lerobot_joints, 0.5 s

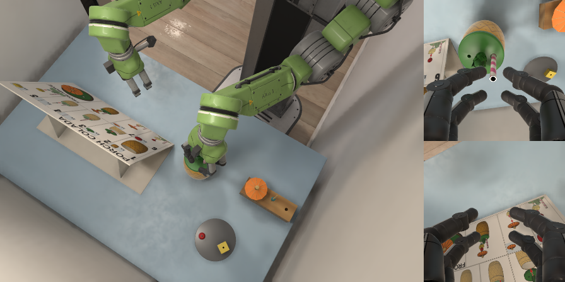R joints 1 -28 78 61 123 144 47, 453 -204 200, 0 1 -100, 26 97 1, 40, tips 18 -28 147, 18 28 147, -18 28 147, -18 -28 147. L joints -15 -15 63 67 44 -128 -37, 517 88 203, 21 -2 -98, 13 99 0, 20, tips 18 18 147, 18 -18 147, -18 -18 146, -18 18 146. Torso joints 839. Base. Camera 670 223 1040, -24 -17 -96, -62 79 2
{"right_j1.pos": 1.2, "right_j2.pos": -27.8, "right_j3.pos": 77.6, "right_j4.pos": 61.3, "right_j5.pos": 123.1, "right_j6.pos": 144.3, "right_j7.pos": 46.6, "right_grip.pos": 32, "right_thumb_x.pos": 18.4, "right_thumb_y.pos": -28.5, "right_thumb_z.pos": 146.8, "right_index_x.pos": 18.4, "right_index_y.pos": 27.8, "right_index_z.pos": 146.7, "right_middle_x.pos": -18.4, "right_middle_y.pos": 27.8, "right_middle_z.pos": 146.7, "right_ring_x.pos": -18.4, "right_ring_y.pos": -27.8, "right_ring_z.pos": 146.7, "left_j1.pos": -15.0, "left_j2.pos": -15.3, "left_j3.pos": 62.9, "left_j4.pos": 66.8, "left_j5.pos": 44.2, "left_j6.pos": -128.4, "left_j7.pos": -36.9, "left_grip.pos": 16, "left_thumb_x.pos": 18.4, "left_thumb_y.pos": 18.3, "left_thumb_z.pos": 146.5, "left_index_x.pos": 18.4, "left_index_y.pos": -18.0, "left_index_z.pos": 146.6, "left_middle_x.pos": -18.4, "left_middle_y.pos": -17.6, "left_middle_z.pos": 146.2, "left_ring_x.pos": -18.4, "left_ring_y.pos": 17.8, "left_ring_z.pos": 146.4, "t1.pos": 839.4, "forward.pos": 0.0, "left.pos": 0.0, "turn_left.pos": 0.0}

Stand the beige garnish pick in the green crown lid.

{"right_j1.pos": 1.2, "right_j2.pos": -27.8, "right_j3.pos": 77.6, "right_j4.pos": 61.3, "right_j5.pos": 123.0, "right_j6.pos": 144.3, "right_j7.pos": 46.6, "right_grip.pos": 32, "right_thumb_x.pos": 18.4, "right_thumb_y.pos": -28.6, "right_thumb_z.pos": 146.0, "right_index_x.pos": 18.4, "right_index_y.pos": 28.1, "right_index_z.pos": 147.0, "right_middle_x.pos": -18.4, "right_middle_y.pos": 28.1, "right_middle_z.pos": 147.0, "right_ring_x.pos": -18.4, "right_ring_y.pos": -28.1, "right_ring_z.pos": 147.0, "left_j1.pos": -7.9, "left_j2.pos": -18.2, "left_j3.pos": 71.7, "left_j4.pos": 64.0, "left_j5.pos": 55.2, "left_j6.pos": -140.7, "left_j7.pos": -39.3, "left_grip.pos": 24, "left_thumb_x.pos": 18.4, "left_thumb_y.pos": 23.3, "left_thumb_z.pos": 146.5, "left_index_x.pos": 18.4, "left_index_y.pos": -23.0, "left_index_z.pos": 146.6, "left_middle_x.pos": -18.4, "left_middle_y.pos": -22.6, "left_middle_z.pos": 146.2, "left_ring_x.pos": -18.4, "left_ring_y.pos": 22.8, "left_ring_z.pos": 146.4, "t1.pos": 839.4, "forward.pos": 0.0, "left.pos": 0.1, "turn_left.pos": 0.0}
